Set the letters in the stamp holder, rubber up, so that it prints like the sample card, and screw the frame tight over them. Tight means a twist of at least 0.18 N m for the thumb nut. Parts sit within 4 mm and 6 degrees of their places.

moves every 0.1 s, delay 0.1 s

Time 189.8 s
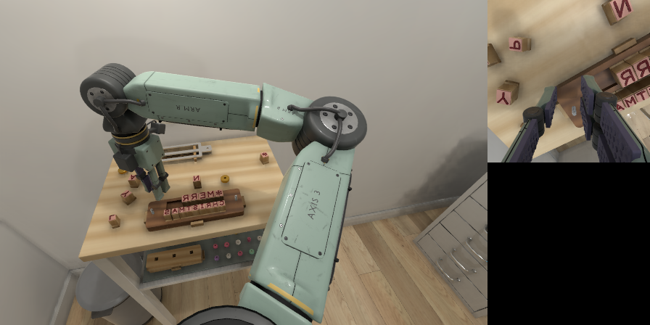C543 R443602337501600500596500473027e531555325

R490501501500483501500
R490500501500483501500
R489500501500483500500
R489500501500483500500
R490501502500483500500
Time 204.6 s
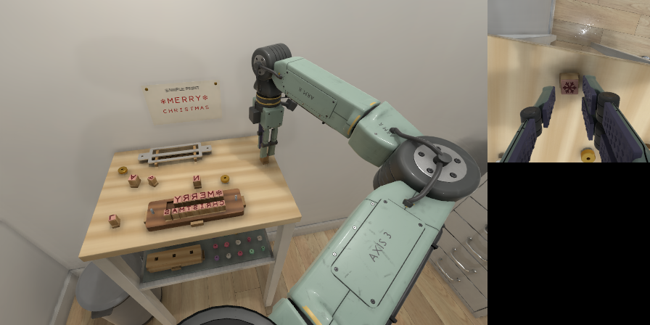C543 R514606379500600500537500407031e562559304

hold
hold
hold
R500501500
R500504499
R500506499
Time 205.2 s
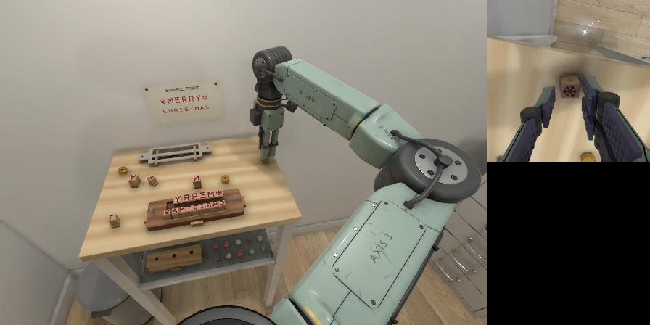C543 R514607379500600500537500407031e562560303

R499505499
R499505499
R500505499
R501505500
R500504500
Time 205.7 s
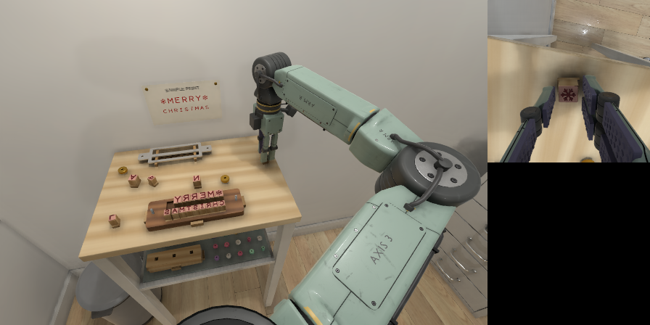C543 R514610378500600500537500407031e563561303

R500502500
hold
hold
R500500500500500500488
hold
hold
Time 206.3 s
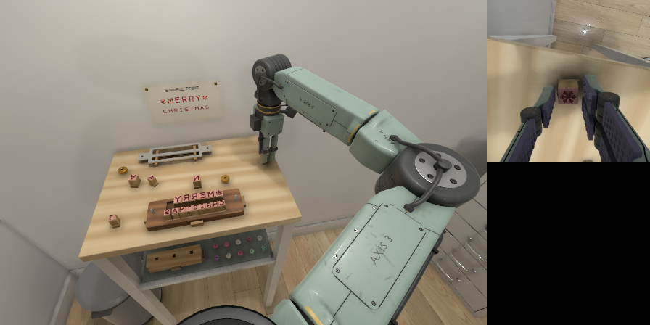C543 R514610378500600500537500407024e563562303

hold
hold
hold
R500500500500500500496
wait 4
R500495500
R499489499
R499483499
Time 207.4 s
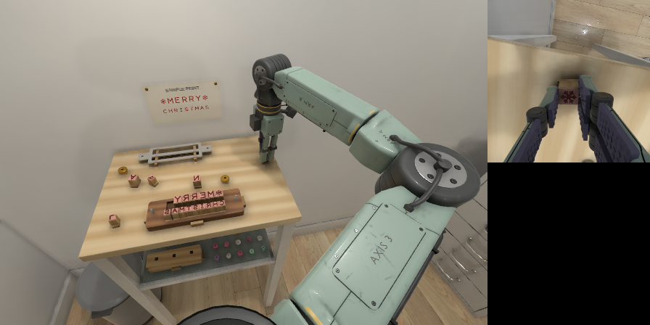C543 R514608378500600500537500407022e563561303

R499480498
R494482495
R489487492
R483491488
R478494484499501500500e498498501
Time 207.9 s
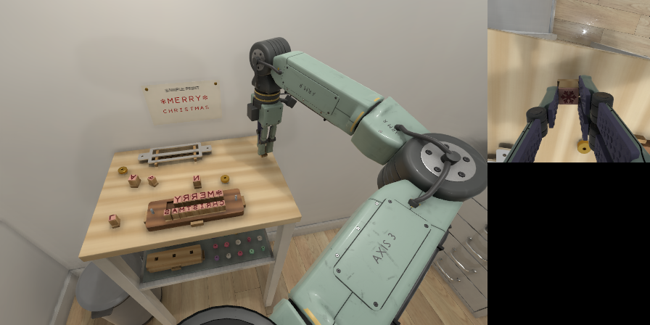C543 R511600376500600500537500407022e561556302

R473497481500502500500e498499502
R469499479500503500500
R468500478499503500500
R468500477499503500500
R469499478500503501500
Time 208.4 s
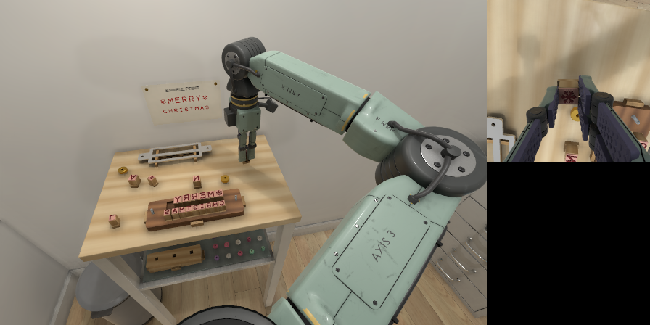C543 R495599365501600500533500406022e559554304

R468499478500503501500
R468500479
R468500478499502500500
R468499478499503500500
R468499477500503501500e487495510
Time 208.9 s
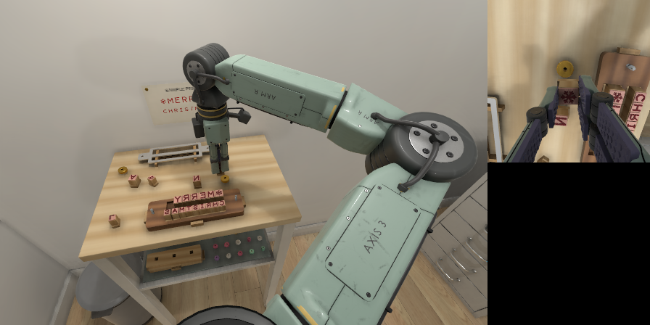C543 R476599352501600500528500404022e554549307

R468500477500503501500e487496510
R469500476500503500500e485493510
R469499477499503500500
R468499477499503501500
R470501478500503501500
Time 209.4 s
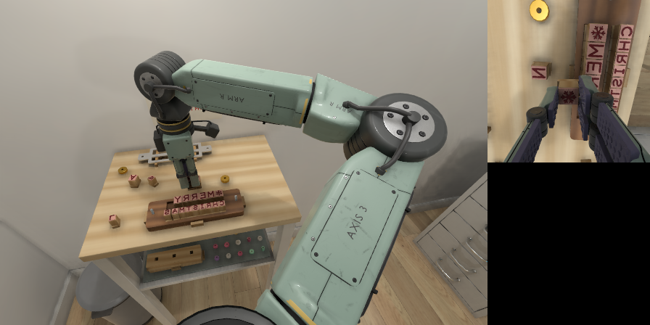C543 R461599340500600500523500403022e545545313

R473502480500502500500
R482506486
R492510492500501501500
R498511496500501501500
R500510498
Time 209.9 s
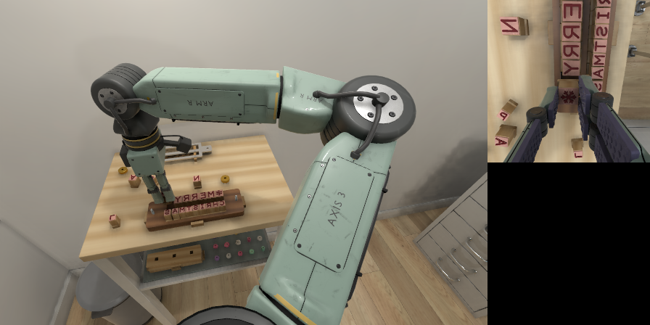C543 R451602332500600500520500402022e540544316

R500507499
R500504500
hold
R500501500
hold
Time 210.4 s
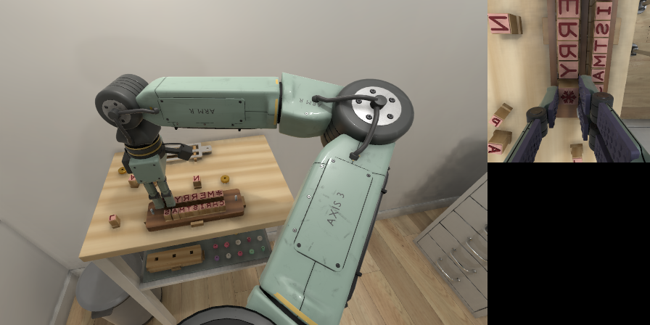C543 R451605332500600500520500402022e540544316

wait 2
R501500501
R502501501
R503502501
R503502500
hold
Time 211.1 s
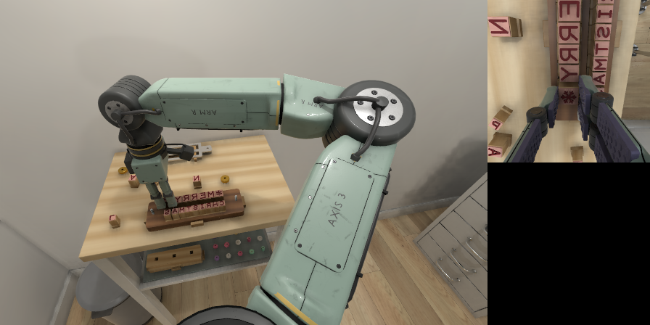C543 R452606332500600500520500402022e541545316

hold
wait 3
R500501500
R500502500
R500502500
R500502500
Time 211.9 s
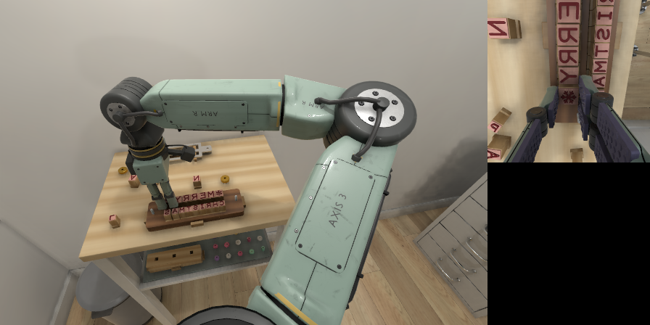C543 R452606332500600500520500402022e541545316

hold
hold
hold
hold
R500500500500500500515
R500500500500500500503
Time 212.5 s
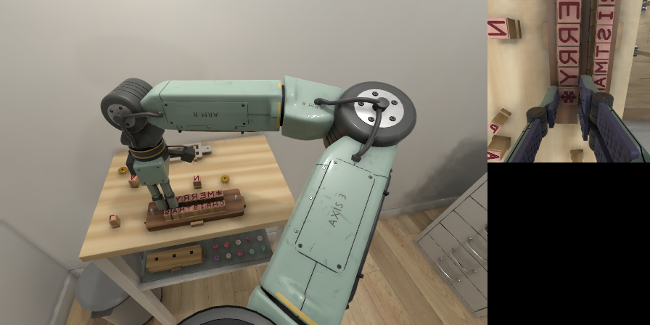C543 R452607332500600500520500402023e541545316

hold
hold
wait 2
R500497500
R500494500500500500506e500501501
R501490501
